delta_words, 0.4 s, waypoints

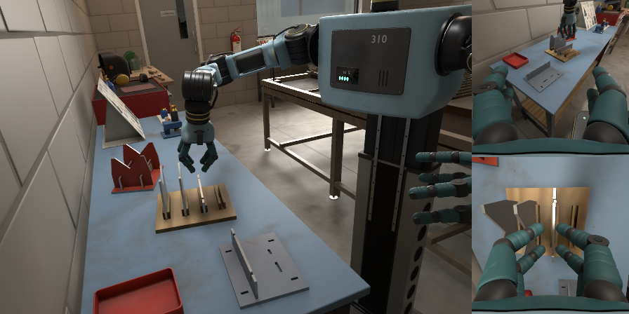R -132 344 775, -15 97 18, 97 11 21, 15, tips 19 -16 131, 19 16 131, -19 16 131, -19 -16 131. L 260 243 411, -83 25 50, 52 2 86, 112, tips 19 66 131, 19 -66 131, -19 -66 131, -19 66 131. Base. Camera 477, -3 39 92, 100 8 0

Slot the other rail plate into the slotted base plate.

R down 73 away 1 tipaway 0t499500500i500501500m500501500r500499500 L right 0 B500500500
